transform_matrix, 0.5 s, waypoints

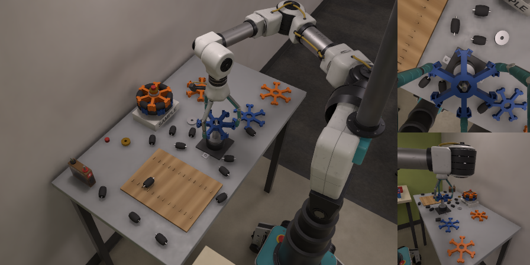R 451 -65 925, 0 0 -100, -4 -100 0, 131, tips 0 -71 200, 62 36 200, -63 37 200. Base. Camera 15 735 1931, 35 -55 -76, -84 -54 0
matrix: 0.999 -0.039 -0.003 0.451 -0.039 -0.999 0.000 -0.065 -0.003 0.000 -1.000 0.925; gripper: 0.131; thumb: 0.000 -0.071 0.200; index: 0.062 0.036 0.200; middle: -0.063 0.037 0.200
base: 0.000 0.000 0.000

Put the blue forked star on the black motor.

matrix: 0.999 -0.039 -0.004 0.452 -0.039 -0.999 0.000 -0.065 -0.004 0.000 -1.000 0.917; gripper: 0.116; thumb: 0.001 -0.059 0.201; index: 0.046 0.027 0.201; middle: -0.046 0.028 0.201
